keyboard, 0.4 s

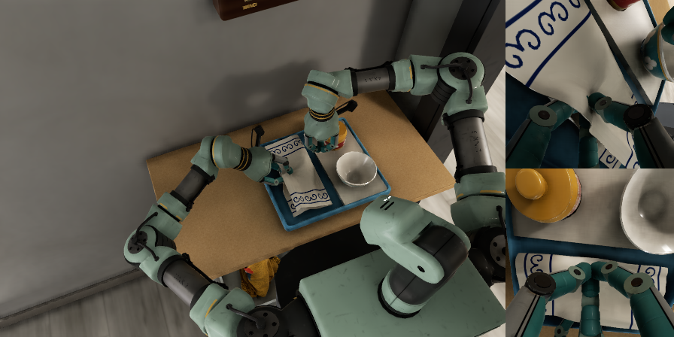R 139 903 653, 8 100 5, -5 5 -100, 0, tips 0 -5 147, 6 5 148, -6 4 148. L 44 964 613, 73 67 16, 65 -75 14, 0, tips 0 7 148, 6 -6 149, -6 -6 149. Base. Camera 1006, -4 84 54, 100 5 0

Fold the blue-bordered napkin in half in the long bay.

R> a36 f9 w33 i1 q2 l2 L> z14
